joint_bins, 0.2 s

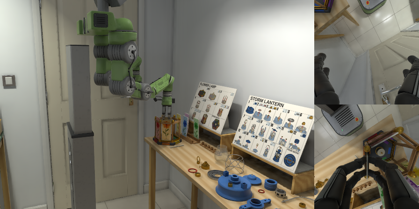R joints -35 -3 64 42 46 -128 21, 460 76 991, 1 2 -100, 49 87 2, 0, tips 19 -4 146, 18 8 146, -18 7 146, -18 -5 146. L joints 46 -6 94 20 52 -138 -26, 398 524 1095, 0 0 -100, -85 53 0, 126, tips 18 96 131, 18 -96 133, -18 -97 133, -18 96 132. Torso joints 840. Base. Camera -288 -1466 1431, 39 90 -20, 92 -40 2

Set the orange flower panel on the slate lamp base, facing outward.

128 128 126 128 126 131 126 0 128 128 128 128 128 128 128 128 128 128 128 128 128 128 128 128 128 128 128 255 128 128 128 128 128 128 128 128 128 128 128 128 128 128 128 128
